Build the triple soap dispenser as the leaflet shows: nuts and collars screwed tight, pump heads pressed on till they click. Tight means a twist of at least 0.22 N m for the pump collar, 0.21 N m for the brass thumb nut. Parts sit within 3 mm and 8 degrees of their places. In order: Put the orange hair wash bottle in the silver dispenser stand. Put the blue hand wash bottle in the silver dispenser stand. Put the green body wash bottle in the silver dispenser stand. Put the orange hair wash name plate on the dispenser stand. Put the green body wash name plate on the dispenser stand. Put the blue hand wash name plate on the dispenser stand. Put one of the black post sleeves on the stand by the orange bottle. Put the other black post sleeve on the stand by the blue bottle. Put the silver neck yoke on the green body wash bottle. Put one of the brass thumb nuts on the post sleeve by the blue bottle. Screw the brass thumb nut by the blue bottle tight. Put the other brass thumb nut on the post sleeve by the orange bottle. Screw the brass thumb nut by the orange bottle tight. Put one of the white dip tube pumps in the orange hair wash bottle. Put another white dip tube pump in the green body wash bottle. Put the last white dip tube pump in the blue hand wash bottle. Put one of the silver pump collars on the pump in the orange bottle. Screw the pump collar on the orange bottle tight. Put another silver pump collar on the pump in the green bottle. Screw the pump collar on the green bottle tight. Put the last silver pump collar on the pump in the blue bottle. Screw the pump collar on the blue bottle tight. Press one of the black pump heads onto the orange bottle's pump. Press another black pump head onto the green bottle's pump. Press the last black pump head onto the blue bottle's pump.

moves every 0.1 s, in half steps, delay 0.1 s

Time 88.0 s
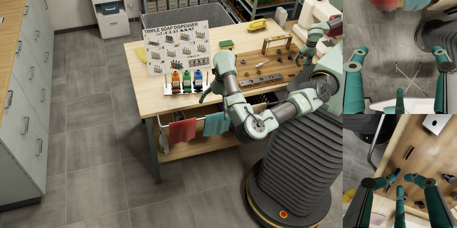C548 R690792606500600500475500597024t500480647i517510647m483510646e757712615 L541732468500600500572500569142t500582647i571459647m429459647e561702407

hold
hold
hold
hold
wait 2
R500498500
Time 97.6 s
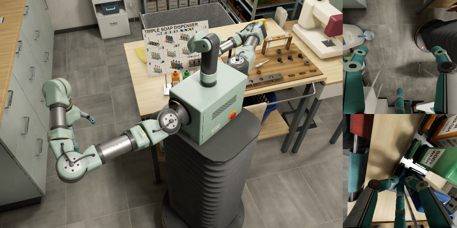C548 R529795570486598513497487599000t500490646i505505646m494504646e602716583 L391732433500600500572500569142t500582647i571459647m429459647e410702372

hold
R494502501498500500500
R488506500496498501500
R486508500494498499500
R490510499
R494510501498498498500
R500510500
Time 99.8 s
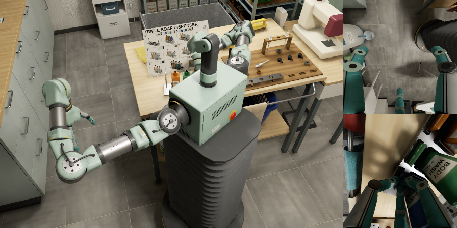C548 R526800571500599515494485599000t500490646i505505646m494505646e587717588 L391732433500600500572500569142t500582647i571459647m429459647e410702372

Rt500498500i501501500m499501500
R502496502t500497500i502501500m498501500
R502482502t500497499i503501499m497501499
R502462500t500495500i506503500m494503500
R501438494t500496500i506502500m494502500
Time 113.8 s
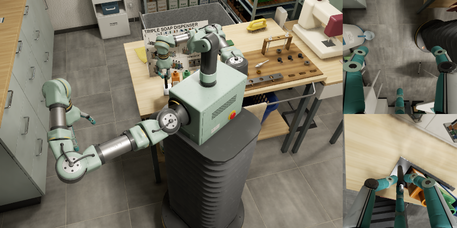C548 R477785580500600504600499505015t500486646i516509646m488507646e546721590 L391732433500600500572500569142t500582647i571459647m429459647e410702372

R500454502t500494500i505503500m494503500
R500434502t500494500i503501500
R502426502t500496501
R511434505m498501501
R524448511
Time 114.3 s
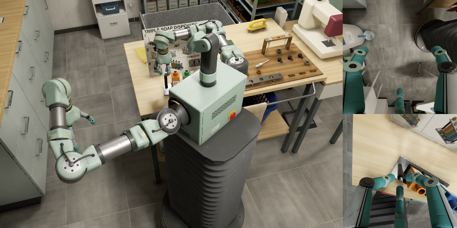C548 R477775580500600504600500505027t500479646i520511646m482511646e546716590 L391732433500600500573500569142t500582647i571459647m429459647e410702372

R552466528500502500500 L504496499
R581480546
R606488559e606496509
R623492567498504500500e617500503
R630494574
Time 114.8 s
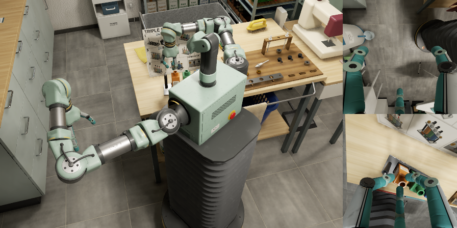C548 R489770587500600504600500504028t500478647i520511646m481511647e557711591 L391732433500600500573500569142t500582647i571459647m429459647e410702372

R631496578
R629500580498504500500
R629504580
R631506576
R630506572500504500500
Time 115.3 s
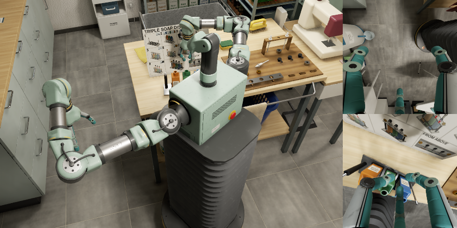C548 R514770603500600502600500501028t500478647i520511646m481511647e582711590 L391732433500600500572500569142t500582647i571459647m429459647e410702372

R632506570
R634508570500504500500
R634510574
R633512576498504498500
R629510578
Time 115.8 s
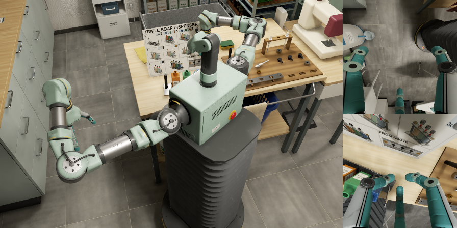C548 R540772617500600502600500499028t500478647i520511646m481511647e601711583 L391732433500600500572500569142t500582647i571459647m429459647e410702372

R627508580
R625508579500504500500
R627508577
R625508575500504500500
R622508573
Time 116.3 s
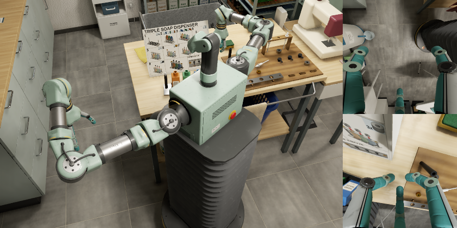C548 R564774633500600500600500497028t500478647i520511646m481511647e609712579 L391732433500600500572500569142t500582647i571459647m429459647e410702372

R607506563500502500500
R587502547
R556498529
hold
hold
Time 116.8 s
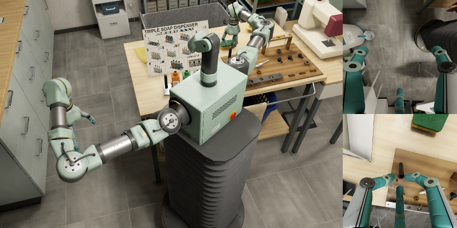C548 R582775644499600500600501496028t500478647i520511646m481511647e610712579 L391732433500600500572500569142t500582647i571459647m429459647e410702372

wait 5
R499498496
hold
hold
R500496498
R500496498
hold
hold
R501512494500502500500t500495500i504503501m496502500
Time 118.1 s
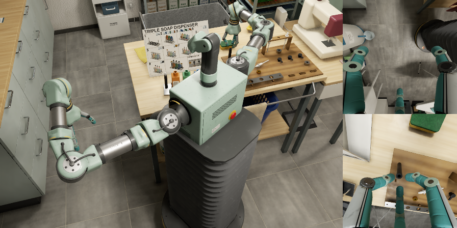C548 R583775644500600500600500496028t500478647i520511646m481511647e610712579 L391732433500600500572500569142t500582647i571459647m429459647e410702372

R501524492
R501534492i503502500m496502500
R501536494t500498500
R501534496
R502532498
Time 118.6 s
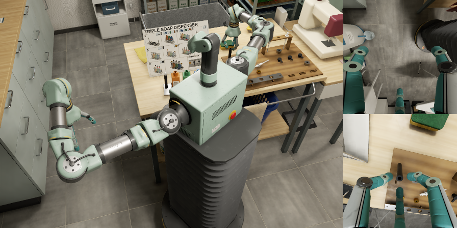C548 R583780643500600500600500495037t500473647i523513647m477513647e610713579 L391732433500600500572500569142t500582647i571459647m429459647e410702372

hold
R502510498
hold
hold
hold
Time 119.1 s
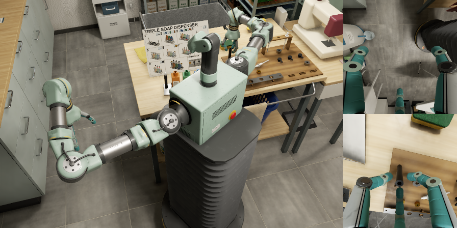C548 R583784643500600500600500495038t500473647i523513646m477513647e609715579 L391732433500600500572500569142t500582647i571459647m429459647e410702372

R499496496t500504500i497498500m504498500
R499496496500498500500t500505500i496498500m505497500
Rt500505500m505497500
R498496498500500500500t500505500i496498500m505497500
Rt500505500i496498500m505497500
R498498498500500500500t500505500i496498500m505497500
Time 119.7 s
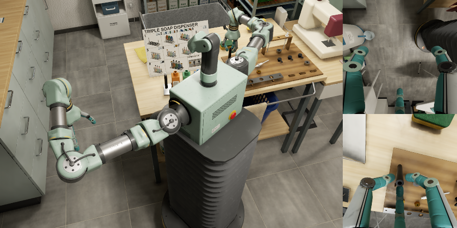C548 R582784643500600500600500496026t500480647i519511646m482510647e610715579 L391732433500600500572500569142t500582647i571459647m429459647e410702372

R500498498t500505500i496498500m505497499
R502494498t500505500i496497500m505497499
R502476498t500505500i496497500m505497500
R501456496t500501500i500499500m501500500
R501444494t500506497i492496496m508496496
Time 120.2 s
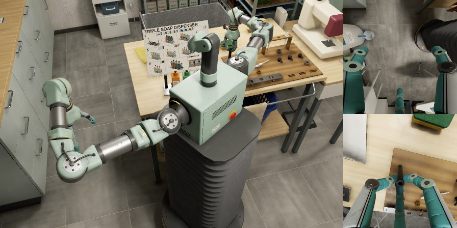C548 R582783643500600500600500496015t500485647i515509647m487507648e609714579 L391732433500600500572500569142t500582647i571459647m429459647e410702372

R499442490500502500500t500512493i485491491m515491490
R489446477500508500500t500516491i479489487m520488486
R477448463500516500500i481489487
R460450437500528500500i481489488m518488488
R444448412500538500500
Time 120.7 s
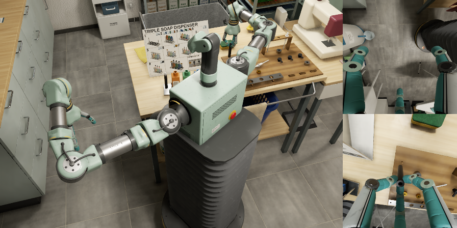C548 R580773640500600500600500491011t500487646i513508646m490507646e612712577 L391732433500600500572500569142t500582647i571459647m429459647e410702372

R434448396500544500500i482489489m517488488
R429446388500548500500
R425448389500550500500
R421448389500550500500
R419448389498552500500
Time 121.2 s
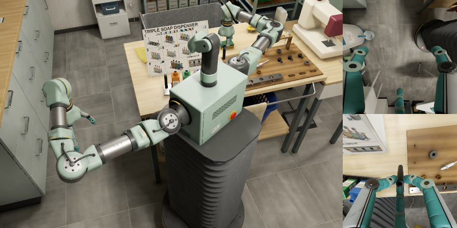C548 R567763620500600501592500461011t500487646i512508646m489507646e619710573 L391732433500600500572500569142t500582647i571459647m429459647e410702372

R419448387498552500500
R421448383498552500500
R424450383498550500500e470484518
R427452386498548500500
R434456397498546500500
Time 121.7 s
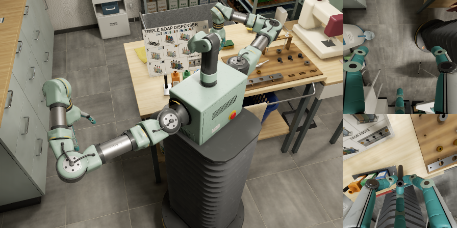C548 R551753598500600501574500432011t500487646i512508646m490507646e616709574 L391732433500600500572500569142t500582647i571459647m429459647e410702372

R449466418498538500500
R462478438498528500500
R477500459498520500500i483488489m517487488
R484518472
R492522483
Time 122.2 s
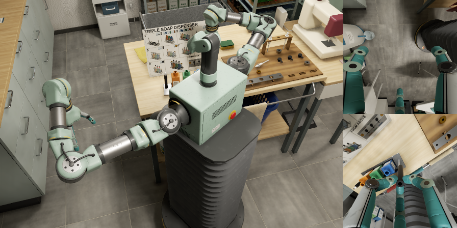C548 R542749584500600500557500418011t500487646i512508646m489507646e610706578 L391732433500600500572500569142t500582647i571459647m429459647e410702372

hold
R499506496500502502500
hold
hold
hold
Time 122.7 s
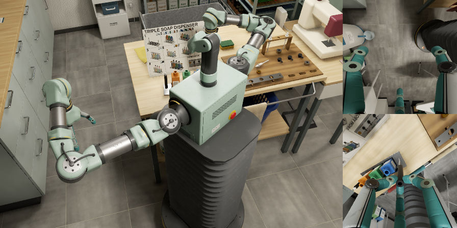C548 R541752583500600500555500417011t500486646i512508646m489507646e609707579 L391732433500600500572500569142t500582647i571459647m429459647e410702372

R498504502
R497510504i484488489m516486488
R497516504
R498516502
R500518500
R502516500
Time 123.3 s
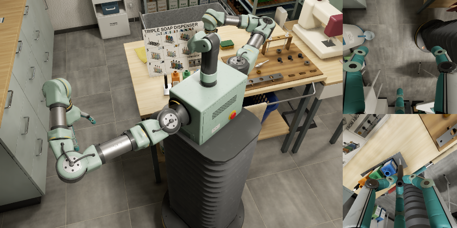C548 R540754584500600500555500417011t500486646i512507645m489506646e609708579 L391732433500600500572500569142t500582647i571459647m429459647e410702372

hold
R504514499t500516491i485490491m516488489
hold
hold
R508498499502500504500
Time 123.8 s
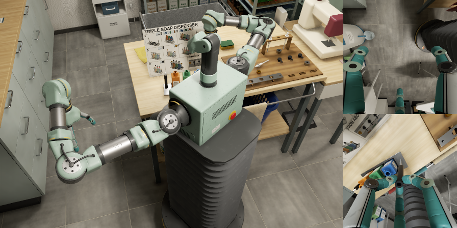C548 R540755583499600500555501417011t500485646i512507644m489505645e609708579 L391732433500600500572500569142t500582647i571459647m429459647e410702372

R512486496503500508500
R512484496503500510500
hold
R504490498502500504500
hold
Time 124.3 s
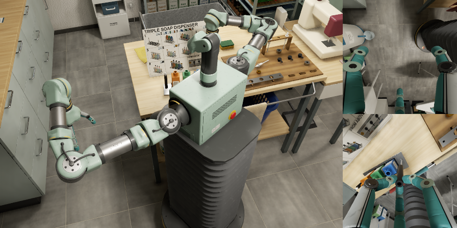C548 R541753584495600502555504417011t500485646i512507645m489505645e612708577 L391732433500600500573500569142t500582647i571459647m429459647e410702372

Rt500517491i486489491m515488489
hold
hold
R504502498
R503508496
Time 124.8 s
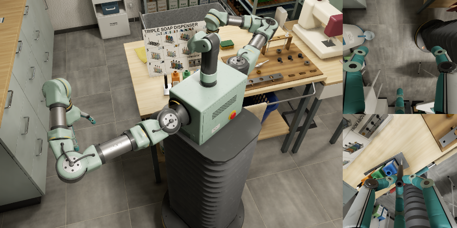C548 R540753583495600503555505417011t500485646i512507645m489505645e612708577 L391732433500600500572500569142t500582647i571459647m429459647e410702372

R503512496
R501514496
R502514498m514487490
R500514498
hold
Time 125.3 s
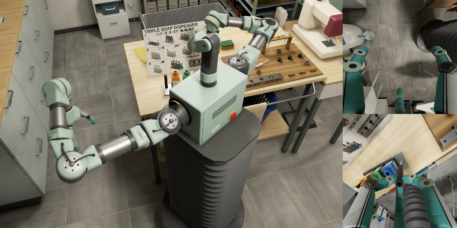C548 R541755583495600502555505417011t500485646i512507645m489505645e612709577 L391732433500600500572500569142t500582647i571459647m429459647e410702372

hold
R502500500
hold
hold
Rt500518491i487488492
hold
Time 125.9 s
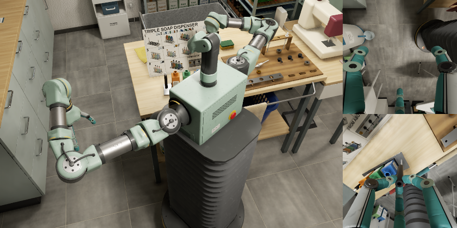C548 R540757583495600503555505417011t500485646i512507645m489505645e613709577 L391732433500600500572500569142t500582647i571459647m429459647e410702372

hold
hold
R504510499500500498500
R502520500
R500534498499500496500
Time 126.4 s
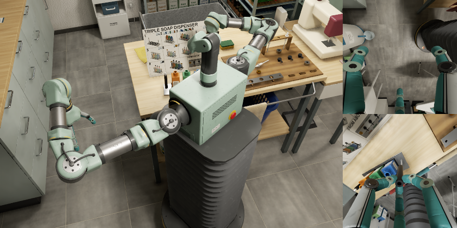C548 R541757583495600502555505417012t500485647i513506646m489505645e613709577 L391732433500600500572500569142t500582647i571459647m429459647e410702372

R498540496501500496500
R499546496
R503552496
R504554498
R504556499
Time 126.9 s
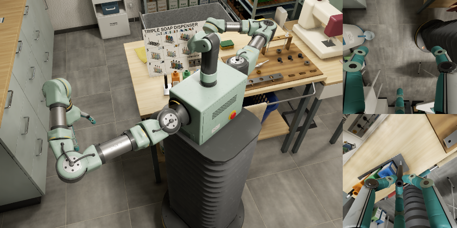C548 R540765583498600503555503417012t500485647i513506646m489505645e612711577 L391732433500600500572500569142t500582647i571459647m429459647e410702372

R502558500
R502560500
R500560500
R500556500t500519490
R500548498
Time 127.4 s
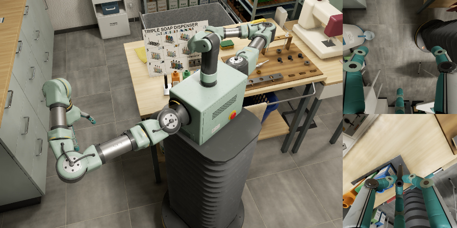C548 R540777583498600503555504417011t500485647i513506646m489505645e612714577 L391732433500600500572500569142t500582647i571459647m429459647e410702372

R499538496
R502524498
hold
hold
hold
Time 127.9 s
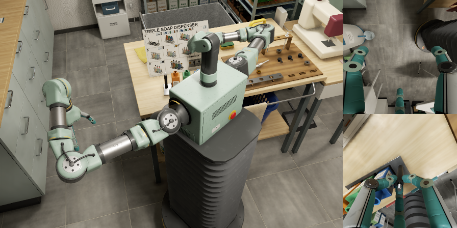C548 R540784583498600503555504417011t500485646i513506646m489505645e611717577 L391732433500600500572500569142t500582647i571459647m429459647e410702372

Rt500519489m513488491
hold
Rt500514492i489491493m510491493
Rt500505498i496497498m504497498
R502500498t500499500i501500500m499500500
Rt500498500i502501500m498501500
R502498498t500497500i503501500m497501500
R502478498t500496500i504502500m496502500
R504456498t500495500i505503500m494504500
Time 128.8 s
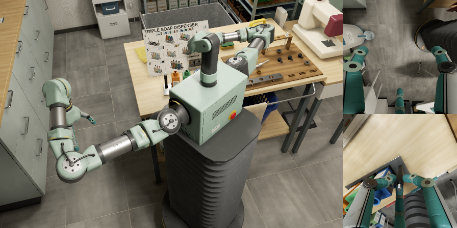C548 R540784583498600503555504417017t500482647i515508646m487506646e611717577 L391732433500600500572500569142t500582647i571459647m429459647e410702372

R518442498500502500500t500497500i503503501m495504501
R538442499500504500500
R573470501498508500500
R605500501498512500500
R627522502498514498500
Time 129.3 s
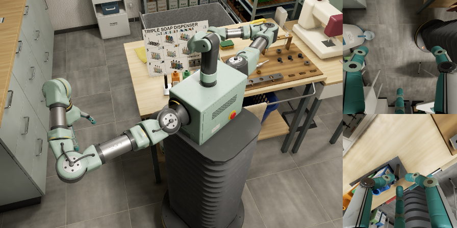C548 R545776583498600503554504416027t500478647i519511647m481510646e616714574 L391732433500600500572500569142t500582647i571459647m429459647e410702372

R639532502498516498500e599480407
R640532506498516498500e590480402 Le495502505
R640532506498516500500m500501500
R638530509500516500500
R640532506500516498500
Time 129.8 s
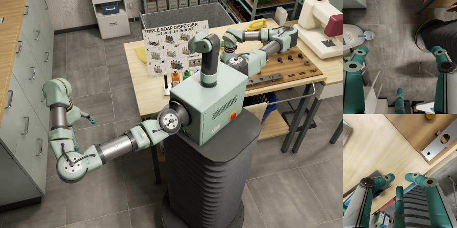C548 R570782584498600501545502411027t500478647i519511647m481510646e635709556 L391732433500600500572500569142t500582647i571459647m429459647e410702372

R642532506500516498500
R642532504500516498500e544486418
R640532504500516498500e537490425
R638534505500516498500e532496431
R636534507500516498500
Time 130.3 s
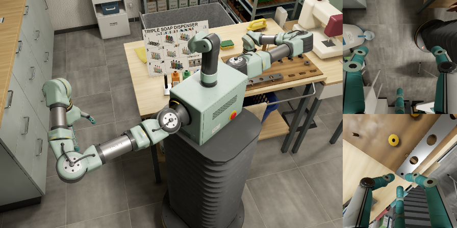C548 R597788586499600501535501406028t500478647i519511647m481511646e645705539 L391732433500600500572500569142t500582647i571459647m429459647e410702373

R632534507500516500500
R616528507500514500500
R593522504500510500500
R561512502500506498500
hold
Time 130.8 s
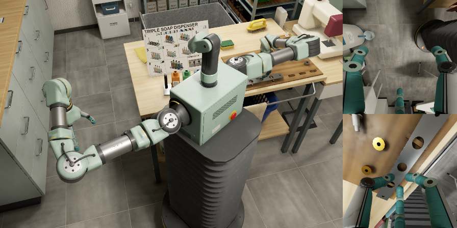C548 R621795587499600500526500403028t500478647i519511647m481511646e649705530 L391732433500600500572500569142t500582647i571459647m429459647e410702373

hold
hold
hold
R501516496t500496500i503502500m496502500
R501534494t500488500i511506500m489506500
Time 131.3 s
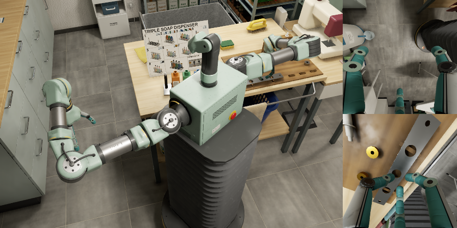C548 R625796587500600500524500403028t500478647i519511647m481511646e649705530 L391732433500600500572500569142t500582647i571459647m429459647e410702373

R501546494t500480500i518510500m482510500e499524508
R501546494t500478500i519511500m481511500
R499534496t500485500m486508500
R499518496
hold
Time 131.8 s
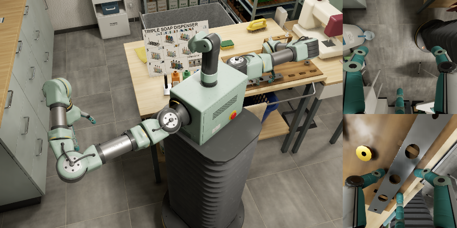C548 R625804587500600500524500403075t500454647i539522647m461523647e649708531 L391732433500600500573500569142t500582647i571459647m429459647e410702373

hold
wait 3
Rt500509500i495497500m505497500
hold
Rt500509499i495497500
Rt500509499i495497500m505497500
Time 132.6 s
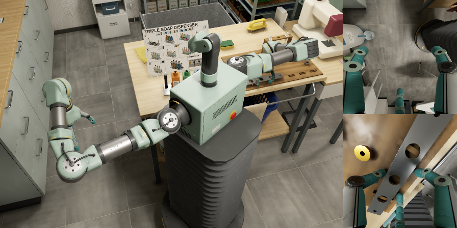C548 R625804587500600500525500403070t500458647i538522647m462522647e649709531 L391732433500600500572500569142t500582647i571459647m429459647e410702373

Rt500509499i495497500m505497500
Rt500508499i495497500
Rt500508499i495497500m504497501
Rt500508499
Ri498497500m502497500
Rt500507498i499496500m501497500
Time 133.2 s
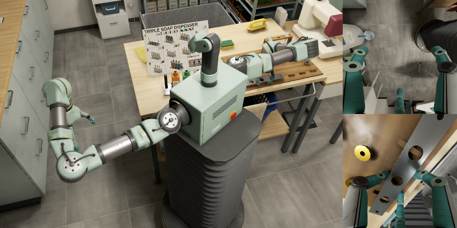C548 R625804587500600500524500403059t500465647i533521648m467521648e649709531 L391732433500600500572500569142t500582647i571459647m429459647e410702373

Rt500506498i500496500m500497500
Rt500505497
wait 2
R496480499
R486460500
R458442505502502502500
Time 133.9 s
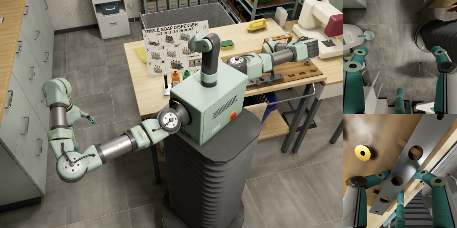C548 R625803587500600500524500403060t500465646i533521648m466521648e649708531 L391732433500600500572500569142t500582647i571459647m429459647e410702373

R425434510504502501500
R399432515508504501500
R383430519508504501500e483500540
R374428520508506501500e480508549
R369426519508506501500
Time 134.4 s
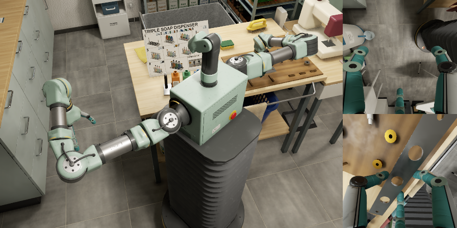C548 R609791589500600504522504403060t500465646i533521648m466521648e648705534 L391732433500600500572500569142t500582647i571459647m429459647e410702373

R373430514508506501500
R382436509508506501500
R404446506508504501500
R426456505506504501500
R434458506506504501500
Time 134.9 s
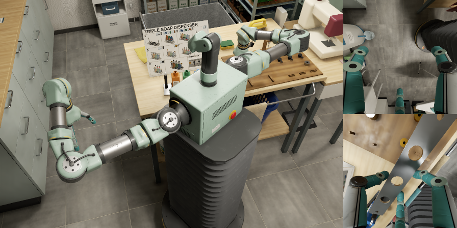C548 R586779593500600509519509402060t500465646i533521648m466521648e642707545 L391732433500600500572500569142t500582647i571459647m429459647e410702372

R428458507
R416458505506504501500
R407462502506504501500
R415470499506504501500
R425478496506504501500
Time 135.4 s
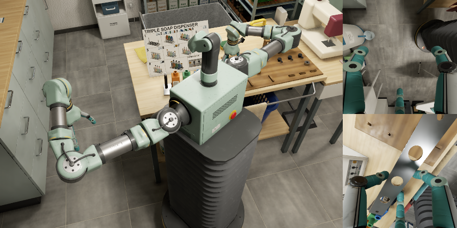C548 R570772594500599513516513402060t500465646i533521648m466521648e635708556 L391732433500600500572500569142t500582647i571459647m429459647e410702372

R422486492506504503500
R410488491508504503500
R408488488508504503500
R412488487508504501500
R424490486506504501500
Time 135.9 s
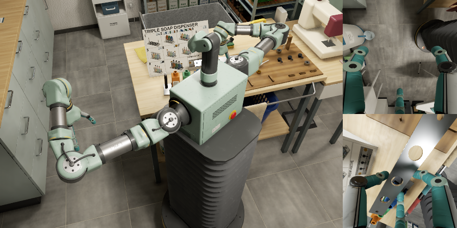C548 R554769593499598518513518402060t500465646i533521648m466521648e625710568 L391732433500600500572500569142t500582647i571459647m429459647e410702372

R431492485506504501500
R418492476506504501500
R397490467508504503500
R377494455510506503500
R368498448510506503500e343514568
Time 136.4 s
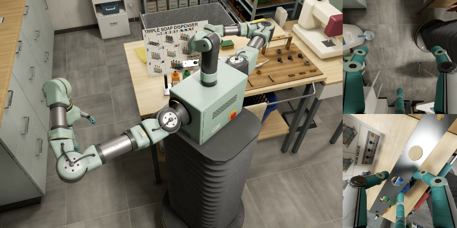C548 R537768589499597522510522403060t500465646i533521648m466521648e610713579 L391732433500600500572500569142t500582647i571459647m429459647e410702372

R374500444510508503500e342510559
R386500446510506503500e351502545
R412502457508506503500e379502530
R437508468506504503500e411506517
R461522479e440518508
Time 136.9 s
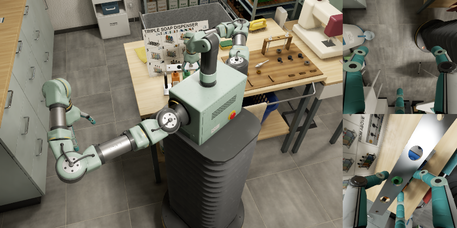C548 R514769580499596529506529404060t500465646i533521648m466521648e581715590 L391732433500600500572500569142t500582647i571459647m429459647e410703372

R476534487
R489532493502500502500
R496518497
hold
hold
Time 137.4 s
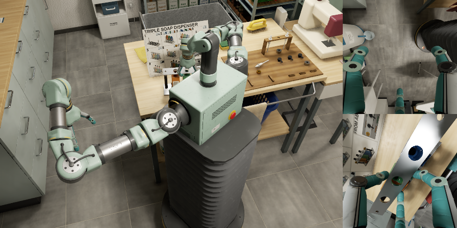C548 R509774578498595531505531405060t500465646i533521648m466521648e574718591 L391732433500600500573500569142t500582647i571459647m429459647e410703372

R502498498500500500500
hold
R502498500
R503502506496502499500
R501506510494502499500
R502508512492502499500
